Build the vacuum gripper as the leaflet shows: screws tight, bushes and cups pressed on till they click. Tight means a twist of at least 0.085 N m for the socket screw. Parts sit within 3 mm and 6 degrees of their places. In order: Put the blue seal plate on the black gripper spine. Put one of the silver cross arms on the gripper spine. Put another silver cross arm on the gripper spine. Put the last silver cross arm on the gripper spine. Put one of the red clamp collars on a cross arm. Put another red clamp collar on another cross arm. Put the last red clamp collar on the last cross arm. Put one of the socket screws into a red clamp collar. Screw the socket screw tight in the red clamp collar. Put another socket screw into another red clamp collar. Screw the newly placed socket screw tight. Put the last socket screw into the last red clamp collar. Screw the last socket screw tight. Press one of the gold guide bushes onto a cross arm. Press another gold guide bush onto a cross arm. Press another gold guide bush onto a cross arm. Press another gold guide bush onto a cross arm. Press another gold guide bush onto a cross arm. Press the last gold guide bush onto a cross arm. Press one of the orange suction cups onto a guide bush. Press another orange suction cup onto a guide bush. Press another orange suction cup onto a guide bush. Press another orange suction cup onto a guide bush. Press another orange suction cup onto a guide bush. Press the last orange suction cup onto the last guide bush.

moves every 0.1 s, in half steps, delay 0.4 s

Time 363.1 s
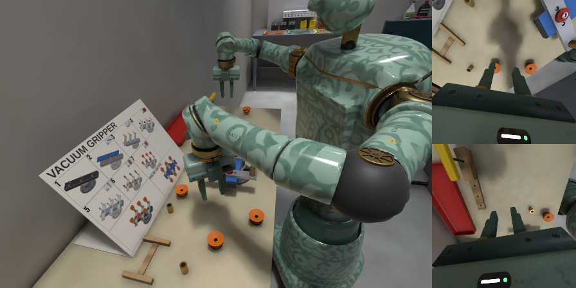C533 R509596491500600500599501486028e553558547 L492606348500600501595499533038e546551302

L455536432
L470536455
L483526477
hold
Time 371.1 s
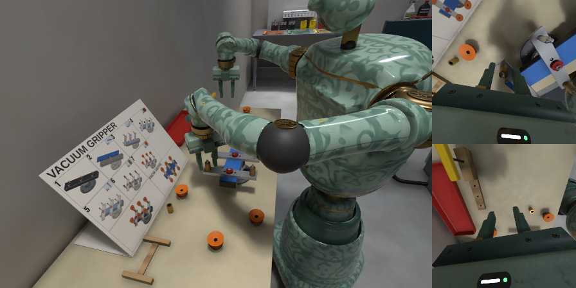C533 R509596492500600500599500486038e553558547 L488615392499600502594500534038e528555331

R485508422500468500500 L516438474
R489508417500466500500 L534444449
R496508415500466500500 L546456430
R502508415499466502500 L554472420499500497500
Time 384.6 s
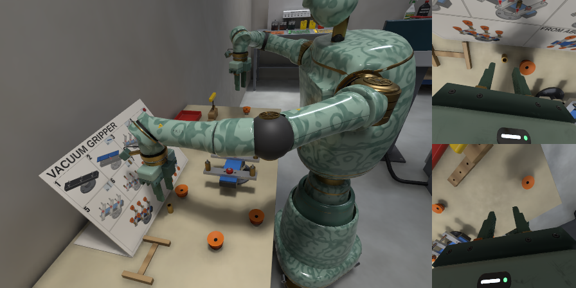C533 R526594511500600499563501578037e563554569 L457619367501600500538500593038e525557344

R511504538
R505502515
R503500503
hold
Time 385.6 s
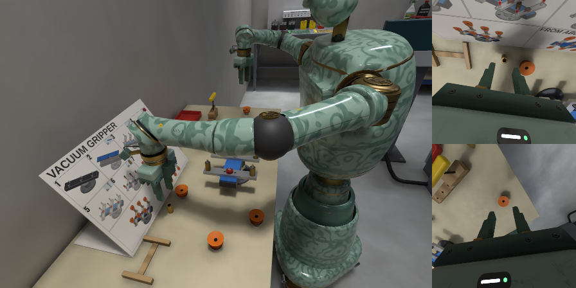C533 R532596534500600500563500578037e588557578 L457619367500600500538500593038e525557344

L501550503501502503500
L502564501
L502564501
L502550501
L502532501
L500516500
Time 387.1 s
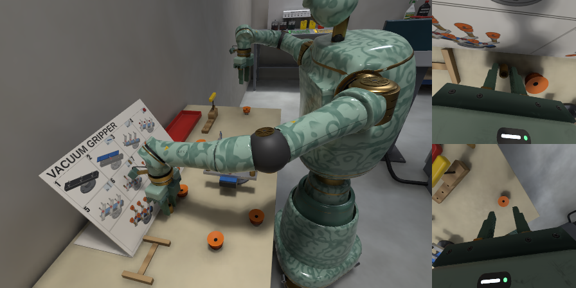C533 R532596534500600500563500578037e588557578 L457636367499600500539500592017e525567345

L506442507
L515422516e504452489
L527414531
L539420545501502498500
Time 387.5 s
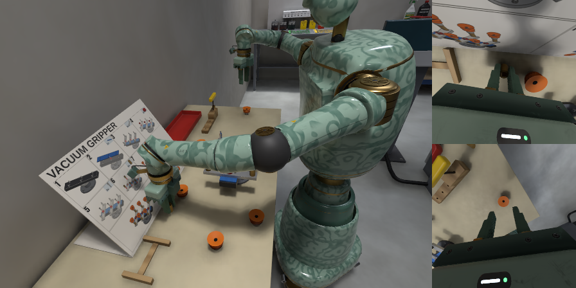C533 R532596534500600500563500578037e588557578 L457634367499600500539500592017e525566344

L547432556
L551442562
L557452569499502497500
L560462574
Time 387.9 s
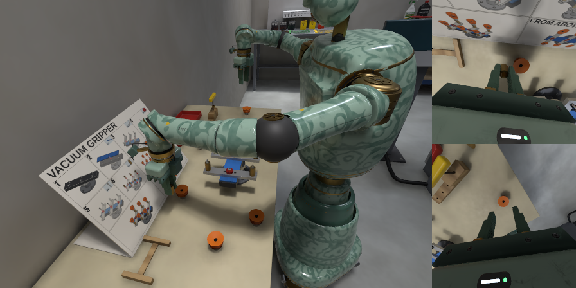C533 R532596534500600500563500578037e588556578 L461618373498600500539501592017e526557341

L562468575501502498500
L563474577
L563480577501502498500
L563484577
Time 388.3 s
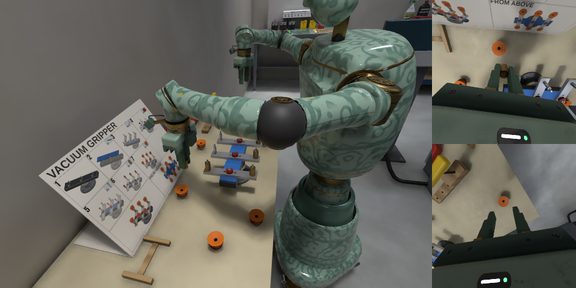C533 R532596534500600500563500578037e588556578 L473606387498600500540501592017e528548340

L554488565
L540492547
L525496529
L510498512501500498500
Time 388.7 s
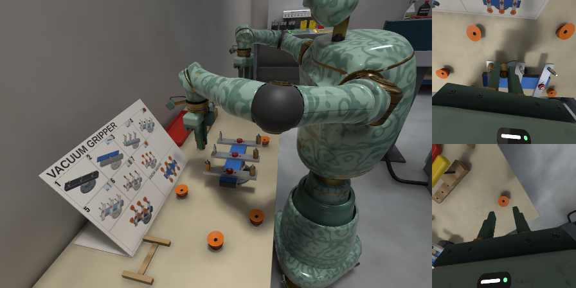C533 R532596534500600500563500578037e588556578 L486600404498600500541501591017e527542344

hold
hold
hold
hold
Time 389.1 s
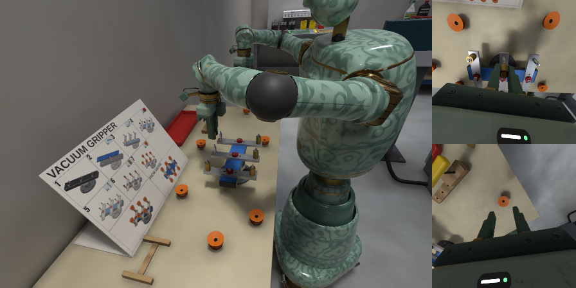C533 R532596534500600500563500578037e588556578 L493599413499600500541500591017e526539349

L503518499
L503536499501502503500
L501538498
L501530498
L503522499
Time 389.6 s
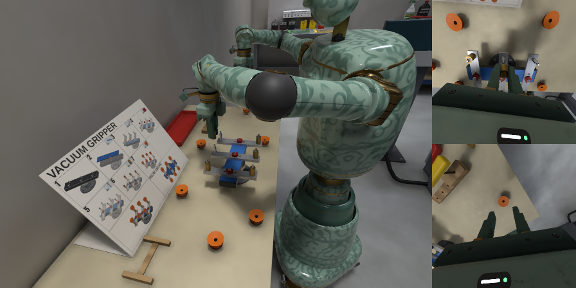C533 R532596534500600500563500578037e588556578 L493599413499600500541500591017e525539349

L502518501
L502524501
L500530500
L500528500
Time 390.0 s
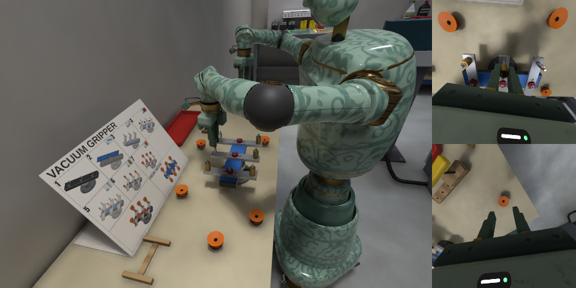C533 R532596534500600500563500578037e588556578 L493607413498600501542500591017e525543348

L502526501
L503522499
L501522498
hold
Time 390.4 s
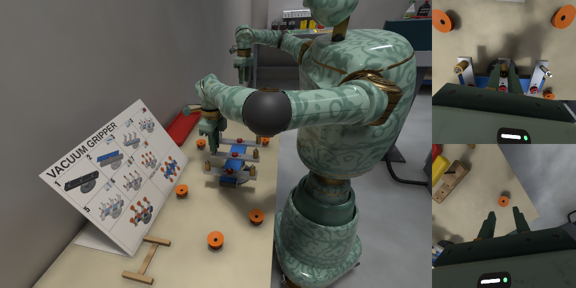C533 R532596534500600500563500578037e588556578 L493613413499600501542500591017e524547348

hold
hold
hold
L500514500
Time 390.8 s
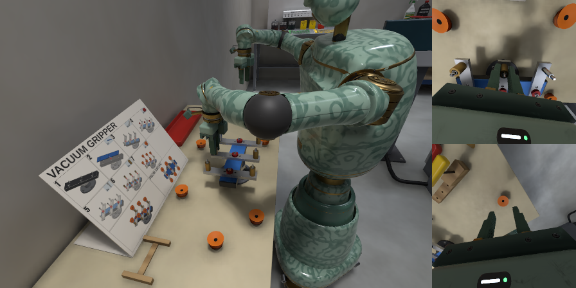C533 R532596534500600500563500578037e588556578 L493615413497600501542500591017e524549348

L500508500
L500502500
L500496500
hold
L500494500
hold
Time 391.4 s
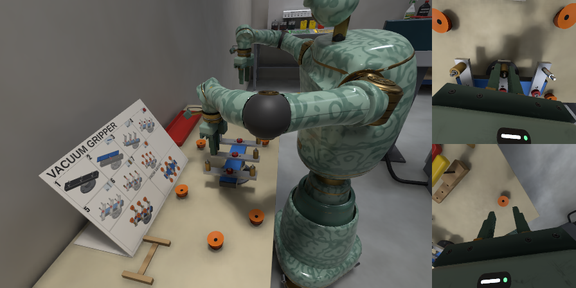C533 R532596534500600500563500578037e588556578 L493615413498600500542501591017e524548348

hold
L500494500501498498521
hold
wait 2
R495504509 L501488498
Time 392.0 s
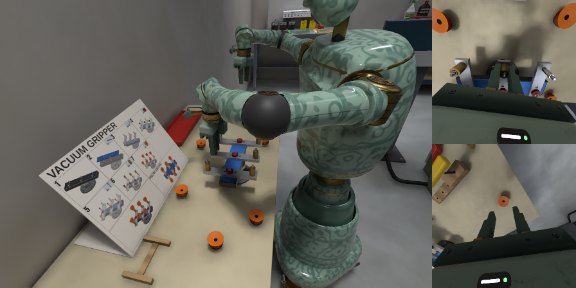C533 R532596534500600500563500578037e588556578 L493615413498600500542501591017e524548348

R486512527 L503466499
R470522544 L503446497
R455532558 L505432491
R441538559 L516432470
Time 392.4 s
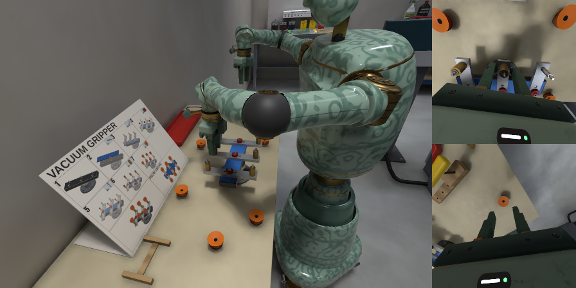C533 R532596534500600500563500578037e588556578 L493615413499600501541500591038e524548348

R431542553 L530442437
R421544539502500501500 L541458415
R417544522 L546474406499500497500
R414544508 L547486402
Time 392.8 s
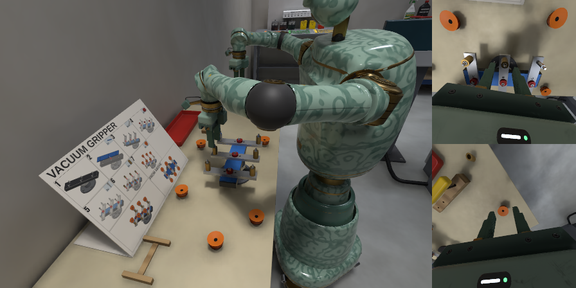C533 R525601543500600500563500578037e588558578 L494604412498600501541500591038e526542347

R413540493 L547494402
R425532484e430506469 L548500401
R444522483 L548506401
R466510487 L547508402
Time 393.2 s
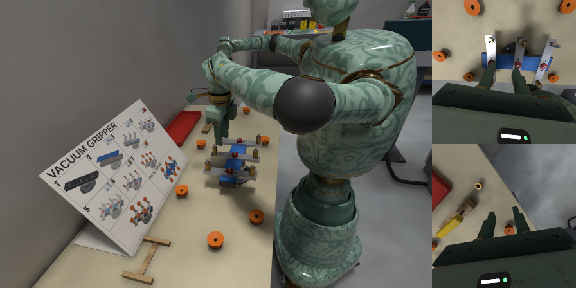C533 R508611552501600500563500578037e577560576 L502594396498600501542500591038e537537332

L547508404
L542510417
L531508439
L519506462
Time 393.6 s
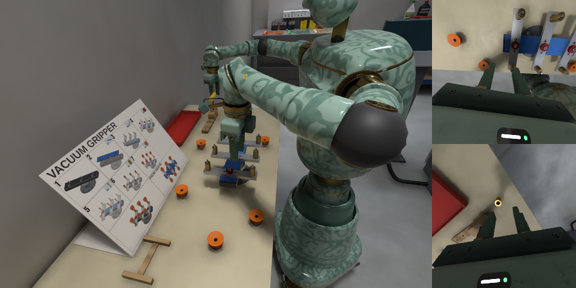C533 R492618550501600500563499578037e562562569 L512594374499600501542500591038e555543315

L508504484
R500500500
hold
hold
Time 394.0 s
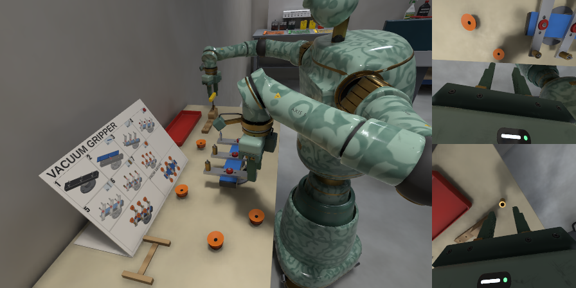C533 R491619549500600500563500578037e561562568 L521595356499600501541500591038e572552306

R499524497
R500550496500498500500
R500562496
R500564496
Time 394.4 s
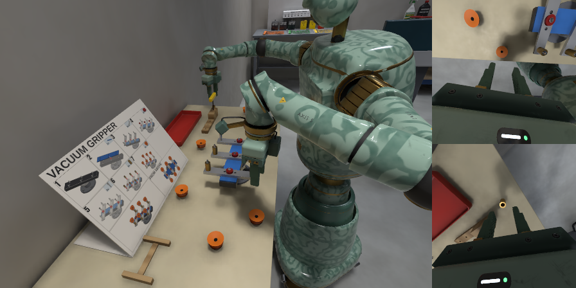C533 R491619549500600500563500578037e561562568 L522596354499600500541500591038e573553305

R501550498
R500532500
R500514500
hold
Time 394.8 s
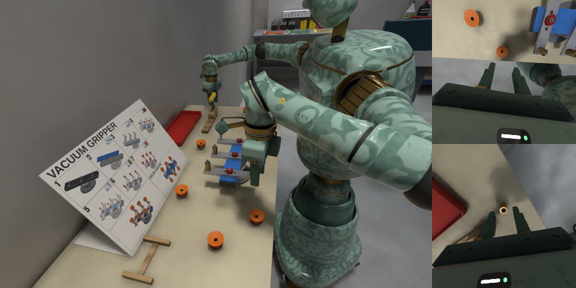C533 R490630548501600500562500578037e560566568 L522596354499600500541500591038e573553305

hold
R502498501500500500462
hold
R500500500
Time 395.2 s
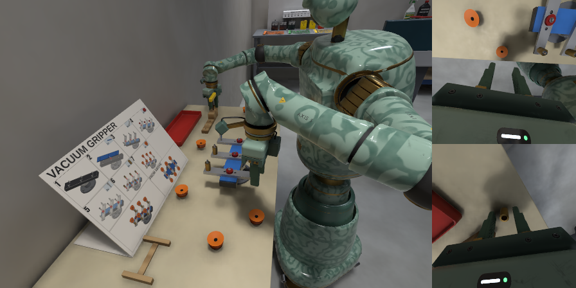C533 R490636548500600500562500578037e559569567 L522596354499600500541500591038e573553305

hold
R500496500
R501476498
R501452498
R500426496
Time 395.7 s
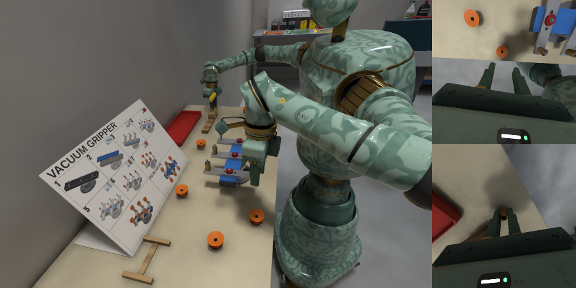C533 R490636548500600500562500578016e559569567 L522596354499600500541500591038e573553305

R497408492
R493400485
R488400474500498500500
R483404466
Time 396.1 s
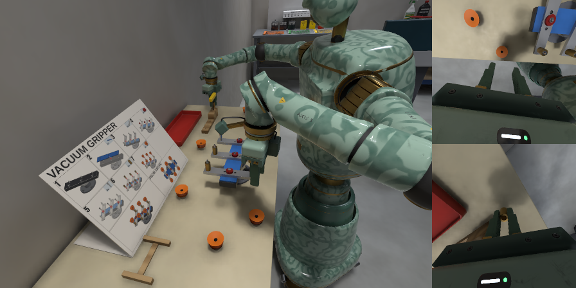C533 R490629548500600500562500578016e560567568 L522596354499600500541500591038e573553305

R478410455
R474418443
R472426434
R471438425
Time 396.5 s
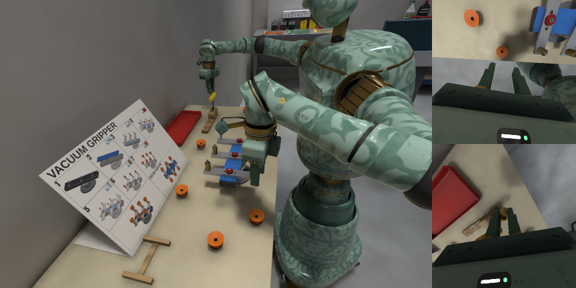C533 R488607543499600500561500579016e558558567 L522596354499600500541500591038e573553305

R471448418500498500500
R474460411
R476470405
R484480402
